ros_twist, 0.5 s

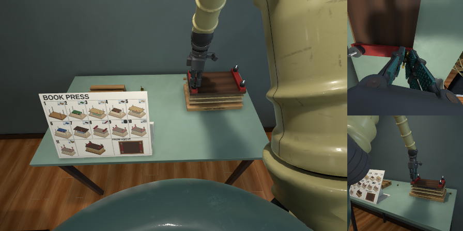R 711 -279 187, 0 1 -100, -93 38 0, 14. Head -14 52. Camera 123 -19 723, 60 -15 -78, -25 -97 0

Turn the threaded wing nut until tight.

twist: {linear: {x: -0.001, y: -0.002, z: 0.000}, angular: {x: -0.01, y: -0.01, z: -1.65}}
gripper: {position: 0.000}
head: {pan: 0.00, tilt: 0.00}
